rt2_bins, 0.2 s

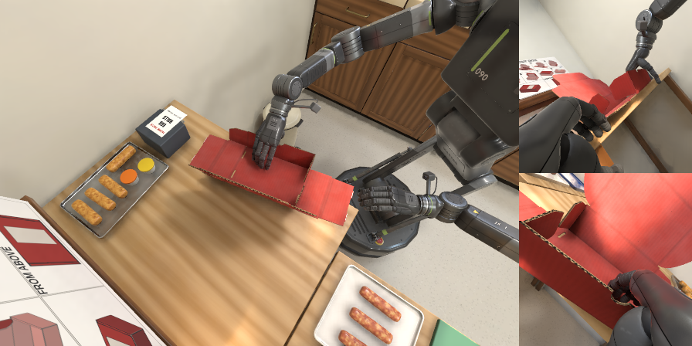R 602 -119 864, 15 16 -97, 62 75 22, 88, tips 15 -3 124, 21 97 125, 3 102 125, -12 98 121, -28 98 106. L 361 108 834, 70 -31 -64, -58 26 -77, 45, tips 15 -17 124, 21 -77 125, 4 -77 125, -12 -77 121, -27 -79 109. Base. Camera 759 287 1539, -13 -46 -88, -96 29 -1

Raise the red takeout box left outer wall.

0 128 128 128 128 128 128 61 128 128 128 128 128 128 128 127 128 128 128 128 128 128 128 128 128 126 128 128 128 136 128 128 128 128 128 128 128 128 128 128 128 128 128 128 128 128 128 128
